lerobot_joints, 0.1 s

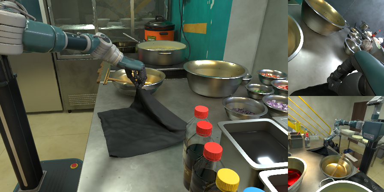R joints 92 68 -110 122 32 -49 74, 543 -206 936, 21 2 -98, 97 10 21, 0, tips 16 40 125, 25 47 125, 6 49 127, -10 43 56, -22 42 51. Torso joints 695. Camera 474 -988 1253, 10 90 -43, 99 -12 0
{"j1.pos": 92.1, "j2.pos": 67.8, "j3.pos": -109.6, "j4.pos": 121.7, "j5.pos": 32.0, "j6.pos": -49.4, "j7.pos": 73.8, "grip.pos": 0, "thumb_x.pos": 16.1, "thumb_y.pos": 40.3, "thumb_z.pos": 124.9, "index_x.pos": 24.6, "index_y.pos": 47.4, "index_z.pos": 124.8, "middle_x.pos": 6.3, "middle_y.pos": 49.4, "middle_z.pos": 126.5, "ring_x.pos": -9.8, "ring_y.pos": 42.8, "ring_z.pos": 55.7, "little_x.pos": -21.9, "little_y.pos": 41.8, "little_z.pos": 51.2, "t1.pos": 694.9}

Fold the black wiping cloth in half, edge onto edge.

{"j1.pos": 87.5, "j2.pos": 70.9, "j3.pos": -109.1, "j4.pos": 131.9, "j5.pos": 19.6, "j6.pos": -62.1, "j7.pos": 87.2, "grip.pos": 0, "thumb_x.pos": 21.2, "thumb_y.pos": 81.1, "thumb_z.pos": 100.7, "index_x.pos": 16.1, "index_y.pos": 28.6, "index_z.pos": 114.8, "middle_x.pos": 3.5, "middle_y.pos": 27.5, "middle_z.pos": 112.0, "ring_x.pos": -10.1, "ring_y.pos": 42.8, "ring_z.pos": 55.6, "little_x.pos": -21.5, "little_y.pos": 41.8, "little_z.pos": 51.2, "t1.pos": 694.4}
